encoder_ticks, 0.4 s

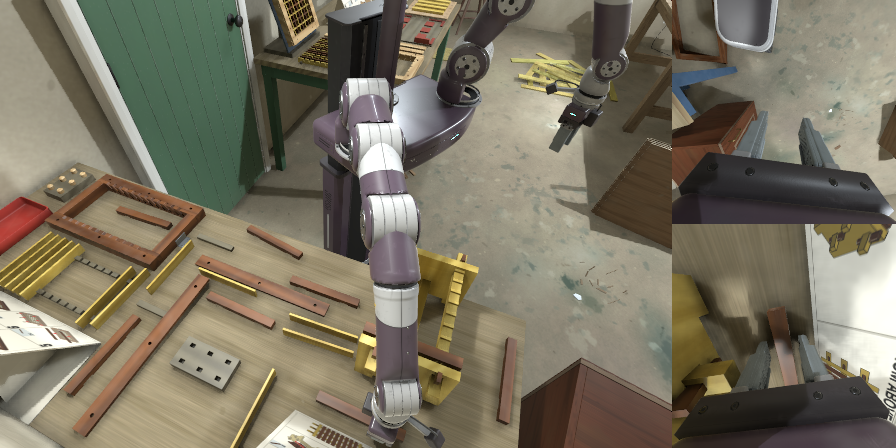R joints 36 90 -3 50 0 43 117, 492 -497 26, 0 0 -100, 46 -89 0, 40. L joints 27 19 9 126 0 26 -28, 333 328 274, 0 0 -100, 0 100 0, 44. Torso joints 829. Base. Camera 549 -688 845, -50 43 -75, 64 77 2
2453,3077,2010,2615,2050,2538,3381,40,2360,2260,2154,3485,2052,2341,1729,44,829,0,0,2048

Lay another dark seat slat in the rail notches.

2453,3080,2009,2610,2050,2542,3381,0,2360,2260,2154,3485,2052,2341,1730,44,829,0,0,2048
